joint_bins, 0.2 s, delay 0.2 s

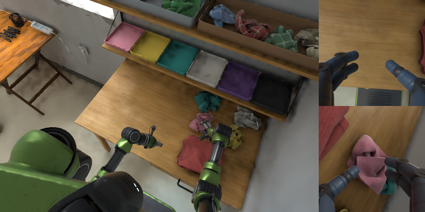R joints -4 23 63 6 -81 -46, 679 -91 846, 48 57 -67, 43 51 74, 43, tips 0 -30 146, 12 29 147, -12 30 146. L joints -2 -17 117 40 -77 82, 447 139 887, 42 0 -91, 0 -100 0, 45, tips 0 32 145, 12 -30 147, -12 -31 147. Torso joints 698. Base. Camera 79 -77 2017, 45 22 -86, 46 -89 1

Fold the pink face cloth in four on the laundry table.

127 132 115 128 137 128 86 128 128 128 128 128 128 128 128 128 128 128 128 128 128 128 92 128 128 128 128 128 128 128 128 128 128 128 128 128
